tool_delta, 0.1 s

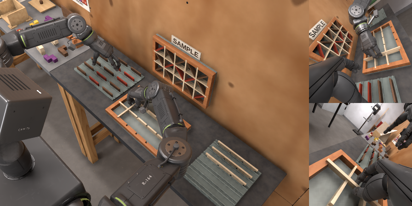R -78 962 773, -13 99 8, -73 -15 67, 1, tips 13 35 104, 19 49 105, 3 48 102, -9 33 55, -17 33 50. L -192 852 887, 0 100 0, -97 0 26, 81, tips 13 11 103, 20 -89 104, 6 -90 105, -8 -33 56, -18 -33 50. Base. Camera 995, 0 78 63, 100 0 0

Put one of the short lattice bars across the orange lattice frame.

R500498502507500500499t501510496i499493498m500495498r500500500l500500500 L500500500t500500500i500500500r500500500l500500500 B500500500
